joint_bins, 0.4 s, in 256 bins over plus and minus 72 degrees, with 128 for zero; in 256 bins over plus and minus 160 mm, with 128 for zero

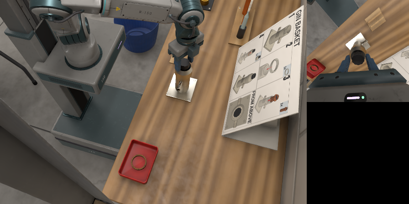R joints 62 34 77 104 -35 71 -121, 514 -50 161, 0 0 -100, 56 83 0, 48. Torso joints 430. Camera 610 -613 889, -18 46 -87, 95 30 -4

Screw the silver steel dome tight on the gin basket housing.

131 141 142 128 115 137 75 112 127
